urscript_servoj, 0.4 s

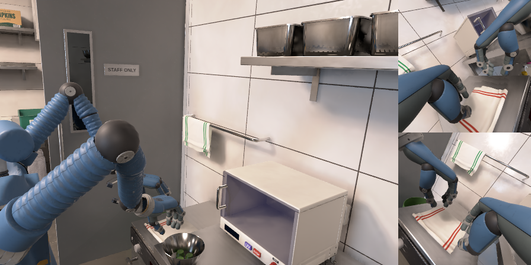R joints 144 28 27 136 21 41 -51, 608 -135 137, 28 11 -95, 91 30 30, 28, tips 26 48 198, 37 102 200, 7 102 200, -22 103 194. L joints 144 7 19 126 -15 34 -13, 650 40 138, 32 -19 -93, -78 51 -37, 28, tips 27 -48 198, 37 -101 200, 7 -102 199, -22 -103 193. Torso joints 88. Camera 90 -1157 859, 54 81 -23, 84 -54 4
servoj([2.5095, 0.4800, 0.4697, 2.3761, 0.3657, 0.7072, -0.8974]) # right
rq_move(209) # right
set_thumb([0.026, 0.048, 0.198]) # right
set_index([0.037, 0.102, 0.200]) # right
set_middle([0.007, 0.102, 0.200]) # right
set_ring([-0.022, 0.103, 0.194]) # right
servoj([2.5214, 0.1142, 0.3335, 2.2042, -0.2552, 0.5959, -0.2320]) # left
rq_move(209) # left
set_thumb([0.027, -0.048, 0.198]) # left
set_index([0.037, -0.101, 0.200]) # left
set_middle([0.007, -0.102, 0.199]) # left
set_ring([-0.022, -0.103, 0.193]) # left
set_torso([0.088])

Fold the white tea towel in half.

servoj([2.5378, 0.3015, 0.4496, 2.2865, 0.6206, 0.5850, -0.9003]) # right
rq_move(208) # right
servoj([2.2874, 0.2035, 0.5235, 1.8712, -0.5631, 0.2964, -0.2298]) # left
rq_move(208) # left
set_ring([-0.022, -0.102, 0.194]) # left
